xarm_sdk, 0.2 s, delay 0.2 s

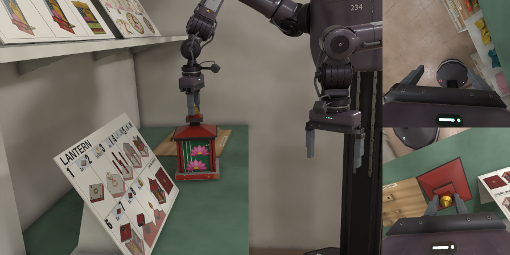R 503 -356 228, 0 -1 -100, 91 42 0, 38. L 503 144 160, 0 0 -100, 0 -100 0, 110. Base. Camera 1336 541 479, -65 -72 -25, -73 68 -7
right.set_servo_cartesian([502.8, -355.7, 228.1, -179.9, 0.5, 114.9])
right.set_gripper_position(293)
left.set_servo_cartesian([503.0, 144.0, 159.9, -180.0, 0.1, 0.0])
left.set_gripper_position(850)
base.move(0.0, 0.0, 0.0)

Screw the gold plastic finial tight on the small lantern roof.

right.set_servo_cartesian([503.6, -356.7, 228.2, -180.0, 0.3, 118.1])
right.set_gripper_position(0)
left.set_servo_cartesian([503.0, 143.9, 159.9, -180.0, 0.1, 0.0])
